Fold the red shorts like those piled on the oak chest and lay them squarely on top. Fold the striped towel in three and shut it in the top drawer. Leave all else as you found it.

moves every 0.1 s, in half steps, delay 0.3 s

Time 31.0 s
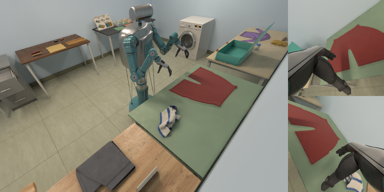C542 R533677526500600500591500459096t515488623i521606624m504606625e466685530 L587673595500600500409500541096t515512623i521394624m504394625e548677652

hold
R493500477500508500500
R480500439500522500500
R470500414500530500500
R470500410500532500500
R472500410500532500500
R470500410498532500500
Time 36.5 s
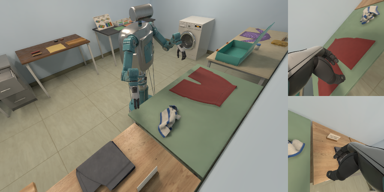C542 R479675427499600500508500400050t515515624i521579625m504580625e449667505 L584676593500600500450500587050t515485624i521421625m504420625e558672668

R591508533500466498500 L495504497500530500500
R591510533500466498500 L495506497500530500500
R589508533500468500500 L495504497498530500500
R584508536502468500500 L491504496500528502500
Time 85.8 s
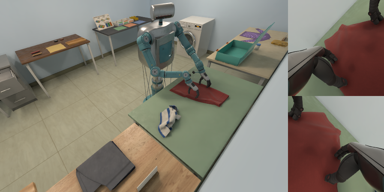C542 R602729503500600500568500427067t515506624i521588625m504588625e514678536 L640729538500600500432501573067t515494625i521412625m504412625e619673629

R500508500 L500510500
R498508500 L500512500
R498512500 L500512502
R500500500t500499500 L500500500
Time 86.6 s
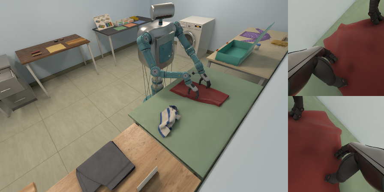C542 R602731503500600500568500427068t515505624i521588625m504588625e514678536 L640731537501600499432501573067t515494625i521412625m504412625e618674629

hold
L500502502m500499500
R500504500 L500504502
R500506500t500499500i500499500m500499500 L500506502
R500506500t500503500i500496500m500498500 L500506500t500500501
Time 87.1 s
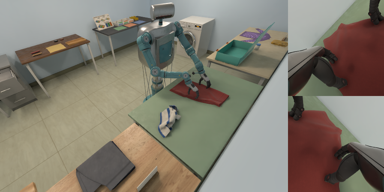C542 R602731503500600500568500427068t515506625i521588625m504588625e514678536 L640731538501600499432501573068t515495624i522412625m504412625e618674629

R500508500t500508500i500493500m500497500 L500508500i499500500
Rm500497500
Rm500497500
Rt500504500m500497500
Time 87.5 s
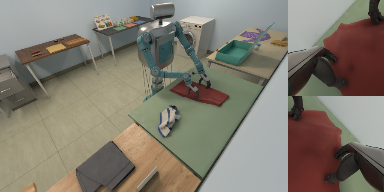C542 R602731503500600500568499427065t515507625i521585625m504587625e514678536 L640731538501600499432501573068t515494624i521412625m504412625e618674629

Rt500502500 L500508502i500501500m500500501
Ri500499500
Rt500501499
Rt500500499 Lt501501500
hold
R498508500t501505500i500497500m500496500 Lt500498500i500504500m500504500
Rt501515499i500491499m500493499 Lt500492500i500505500m500505500
R498510500t502526497i499484498m500490499 L500510502t500496500i500505500
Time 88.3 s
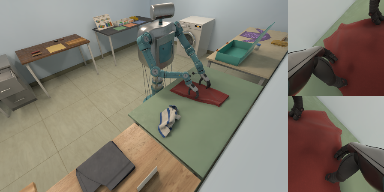C542 R602731503500600500568499427060t515508624i521582625m504584625e514678536 L640731538501600499432501573067t515494625i521412625m504412625e618674629

Rt502528495i499483497m500489498 Lt500496500i500505500m500505500
Rt501518497m500491499 Lt500496500i500505500m500505500
Rt500505499i500494499m500494500 L500508500
Rt499497502i500498501m500497501 Lt500496500
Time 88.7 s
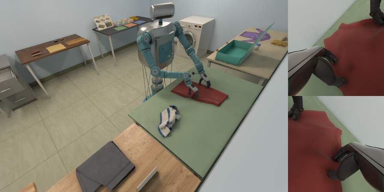C542 R602732503500600500568499427029t516529622i520569624m504574624e514678536 L640731538501600499432501573060t515492625i521417625m504416625e618674629

Rt499494502i501500501 Lt500496500
Rt499494502i501501501m500498501 Lt500496500
Rt499495502 Lt501494500i500504500m500502500
Rt499495501i500501501 Lt501484498i500511499m500506499
Rm500499501 Lt502476496i500516497m500509498
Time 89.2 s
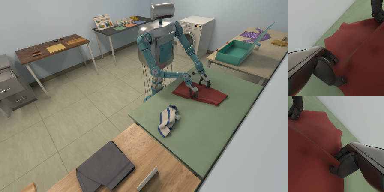C542 R602732503501600499568499427021t516531622i521565624m504569624e514678536 L640731538501600499432501573055t515490624i521420625m504419625e618674628

Rt500496501i500501501 Lt502475495i500517497m500510499
Rt500496501i500502501m500500501 Lt502478494i500516496m500511498
Rt500495501i500505501m500502500 Lt501484495i500513497m500510499
Ri500506501m500503500 L500508502t500492499i500509499m500507500
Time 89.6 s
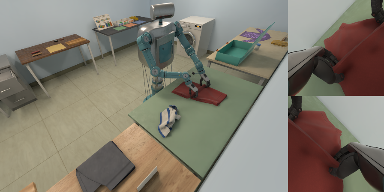C542 R602732503501600499568499427023t515528623i521565625m504568625e514678536 L640732538501600499432501573024t516470622i521433623m504427623e618674628

Rt499495501 Lt499500501i500504500m500503501
Rt499495501i500505500m500503500 L500508500t499503502i500502500m500502501
Rt499495501i500505500m500502501 Lt499504502i500502500m500503501
Rt500495501i501505501 L498510502t499505502i500500501m500502501
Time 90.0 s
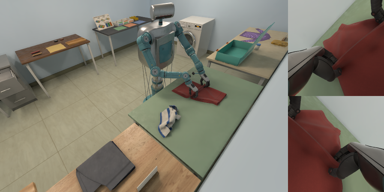C542 R602731503501600499568499427028t515526624i521568625m504570625e514678536 L640732538501600499432501573010t517462621i521439623m504435623e618674629

R498508500t500495501 L498510502t499505502
Rt500495501 Li500499501
Rt500495501i500502500 Lt499504501m500501501
hold
Li500498501
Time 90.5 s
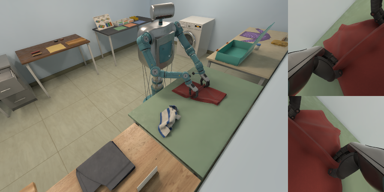C542 R602731503501600500568499427034t515522625i521572625m504571625e514678536 L640732537501600499432501573015t516468623i521440624m504436624e618674628

hold
Rt500502500i500499500m500498500 Li500499500
Rt500505500i500496500m500495500 Lt500496500i500502500m500502500
Rt500506500i500495500 L498510502t501491498i500505498m500504499
Rt500506500i500495500m500495500 Lt501489497i500507498m500505499
Rt500506500i500495500m500495500
Ri500495500 Lt500495498i499504499
Rt501511497i500494499m500496499 Lt500496500
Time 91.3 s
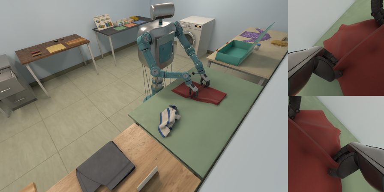C542 R602731503500600500568499427028t515525625i521568625m504568625e514678536 L640732537501600499432501573011t516466623i521442624m504438624e618674628

Rt502522493i499488496m500493497 Lt500497500i500502500m500502500
Rt502521493i499488496m500493497 Lt500498500
Rt501512496i500493498m500495499 Lt500499500
Rt500508498i500495499m500497500 Lt499500500i500501500
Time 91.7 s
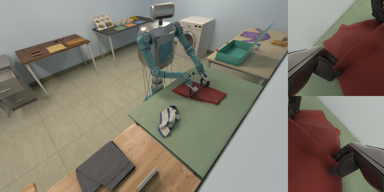C542 R602731503500600500568500427016t516532624i521562625m504564625e514678536 L640732537501600499432501573010t516465623i521442624m504439624e618674628

Rt500510497i500494498 Lt500498500i500502500
Rt502519493i499488496m501493498 Lt501490497i499507498m500505499
Rt502523490i499485494m501492497 Lt502480493i499513495m500508498
Rt502523490m500491497 Lt502476490i499516493m500510497
R500510500t502523490 Lt502477490i499516493m500508497
Rm500492497 Lt502477490i499516493m500508497
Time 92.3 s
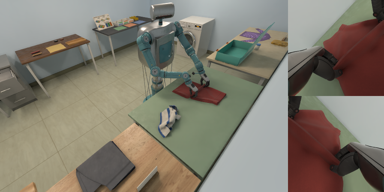C542 R602731503501600499568499427008t516537623i520559624m505560624e514678536 L640732537501600499432501573007t516464623i521443625m504442624e618674628

R498510498t502524490i500485494 L500508502t502477490
Rm501492497 Li500517493
L500510502t502476490m501508497
Rm500491497
Lt502476490i498517493
Lm500508497
hold
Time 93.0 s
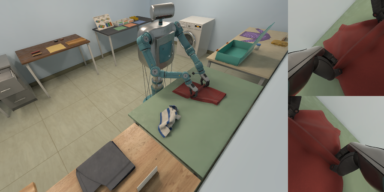C542 R602731503501600499568499427007t516537623i521558624m504560624e514678536 L640732537501600499432501573005t517463623i522444625m504443624e618674628

Ri499485494 Lt502475489i500518492
Lm501509496
hold
Rt502525489 Li495516493
hold
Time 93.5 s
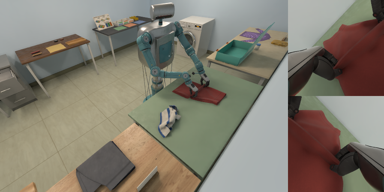C542 R602731503501600499568499427007t516537623i520558624m504559624e514678536 L640732537501600499432501573004t517464623i524445625m504444624e618674628

Lt501474489
Li499518492
R498510498
hold
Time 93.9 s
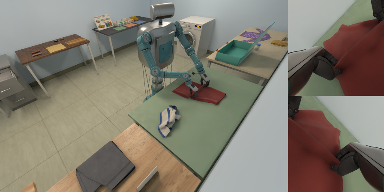C542 R602731503501600499568499427007t516537623i520558624m504559624e514678536 L640731537501600499432501573004t516463623i519444625m504444624e618674628

hold
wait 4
R498492498 L501492504502498502500
R498474498 L501474506
R500464498 L501462504
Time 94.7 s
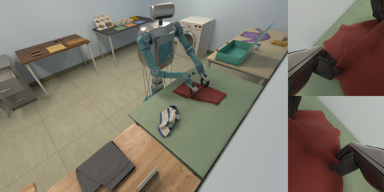C542 R602731503501600499568499427007t516537623i520558624m504559624e514678536 L640732537501600499432501574003t516463623i516445625m504445624e618674628

R500460498500500502500i500484494 L500458502
R500458498 L502456502502500502500
R500458498m501492497 L502456502
R498454500498502498500 L500452502498500498500
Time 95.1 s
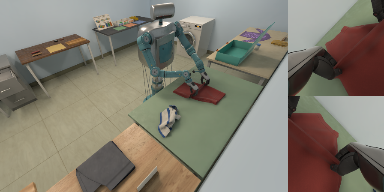C542 R602725503500600500568500427005t516538623i520558624m504558624e513677535 L640725538500600500432500573003t516463623i516444625m504445624e620673630

R496446501495502495500t502525489m501491496 L498448502495500495500
R497444503494500493500 L498446502494500493500
R497446503493500495500e491490479 L498446502494500493500
R498446500493500495500i499484493e493488477 L498446502492500494500
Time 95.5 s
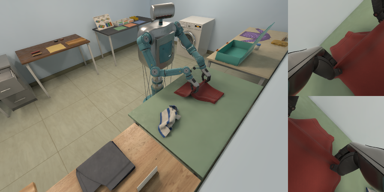C542 R602714503501600498568498426005t516538623i521558624m504558625e513677533 L640714538501600499432502573003t516463623i516444625m504445624e622671631

R498444500494500493500e496490484 L498446502492500494500
R498446502494500493500 L498444502494500493500
R498444502492500494500 L498444502494500493500e515486501
R498444500493500495500 L498446502495500495500e516486500
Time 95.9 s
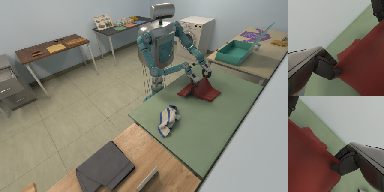C542 R602702504506600493567491427005t516538623i521558624m504558625e511675530 L639703539506600493432509573003t516463623i516444625m504445624e624670632

R498448500495500495500 L499450504495500495500
R498468500497500497500 L500468502495498497500
hold
L500500500500500500500
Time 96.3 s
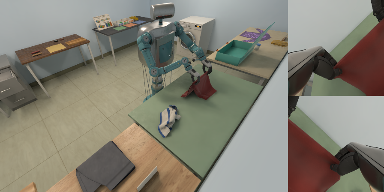C542 R602691504511599488567484428005t516539623i520558624m504558625e512673528 L639691539511599489433515573003t516463623i516444625m504445624e627668632

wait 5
L502500500
R500494500e501496506 L500492500e494498499
R500482500e503490514 L500480500e485494497
R498468500e502478520 L500470500e479484499
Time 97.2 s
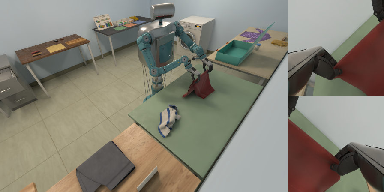C542 R602689504511599488567484428005t516539623i520558624m504558625e512673528 L639689539511599488433516572003t516463623i516444625m504445624e627667632

R498460500498500500500e503468522 L500460502e477474499
R500450500e504462520 L500450502e479466497
R500446500e506460517 L500446502e483464496
R498452498e503460514 L500454500e485464497
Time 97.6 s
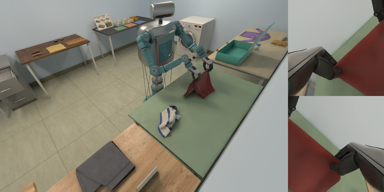C542 R601684504511599488567484428005t516539623i520558624m504558625e513669531 L639684539511599488433516572003t516463623i516444625m504445624e624664632

R498458500e501460512 L500458500e485464499
R500460500e501460512 L500458500e485464499
R500458500e501460512 L500458500e487462499
R500458498e500460510 L500458500e488462501
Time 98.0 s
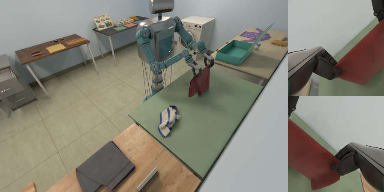C542 R601673504511599487567483428005t516539623i520558624m504558625e514660534 L639674539511599488433516572003t516463623i516444625m504445624e620656631

R500458500e500460510 L502458502e488462501
R500460500e500460510 L500458500e488462501
R500460500e500460510 L500460500e490462500
R498458498e502460510 L500458500e487462499
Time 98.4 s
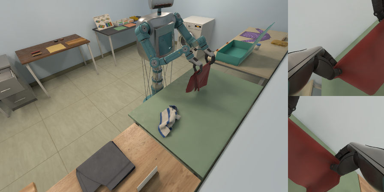C542 R601664504511599487567483428005t516539623i520558624m504558625e514651537 L639664539511599488433516572003t516463623i516444625m504445624e617648630

R500456500e503460512 L500456502e487464499
R500458500e503460512 L500458502e487464497
R500460500e503462514 L500460500e485464497
R498466498e502464516 L500466500e483466498
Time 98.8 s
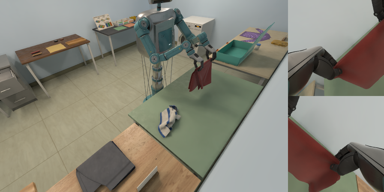C542 R601655504511599487567483428005t516539623i520558624m504558625e515642539 L639656539511599488433516572003t516463623i516444625m504445624e615639630

R498476498e500468516 L500476500e482472500
R500488500e501484514 L500488500e485486499
R500496500 Le491498498
hold
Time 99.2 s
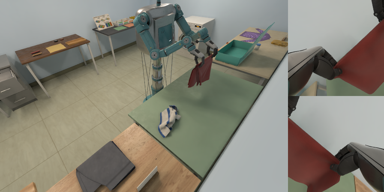C542 R601648504511599487567483428005t516539623i520558624m504558625e515634542 L639648539511599488433516572003t516463623i516444625m504445624e611632629

hold
hold
L500496502
hold
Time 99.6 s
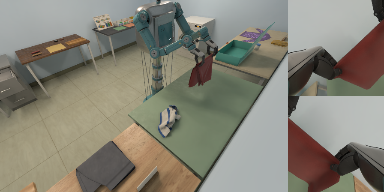C542 R602647504511599487567483428005t516539623i520558624m504558625e515634543 L639647539511599488433516572003t516463623i516444625m504445624e610632629

hold
hold
hold
hold
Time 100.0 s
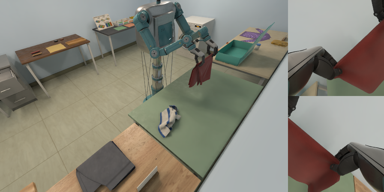C542 R602647504511599487567483428005t516539623i520558624m504558625e515634543 L639647539511599488433516572003t516463623i516444625m504445624e610632629

hold
hold
B500498500
B500494500
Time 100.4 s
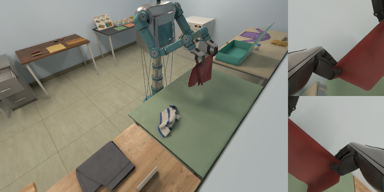C542 R602647504511599487567483428005t516539623i520558624m504558625e515634543 L639647539511599488433516572003t516463623i516444625m504445624e610632629

B499490500
B499485500
B499480500
B499476500
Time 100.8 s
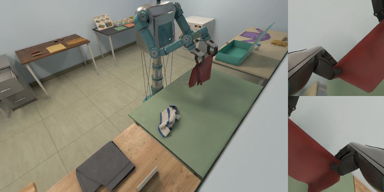C542 R601647503511599487567483428005t516539623i520558624m504558625e514634542 L638647538511599488433516572003t516463623i516444625m504445624e608632628

B498473500
B498469500
B498464500
B498460500
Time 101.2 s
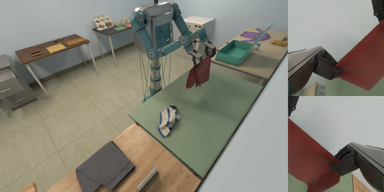C542 R593647497511599487567483428005t516539623i520558624m504558625e506634535 L631647532511599488433516572003t516463623i516444625m504445624e600632621

B497457501
B497454501
B497450500
B497447500
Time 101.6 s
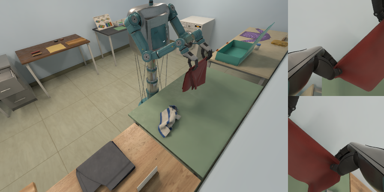C542 R581647486511599487567483428005t516539623i520558624m504558625e492634524 L618647521511599488433516572003t516463623i516444625m504445624e587632610

B497444500
B497441500
B496438500
B496436500
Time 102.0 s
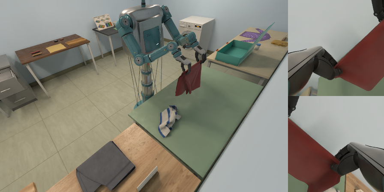C542 R563647472511599487567483428005t516539623i520558625m504558625e474634509 L601647507511599488433516572003t516463623i516444625m504445624e569632595

B496434501
B496432501
B496431500
B496430500
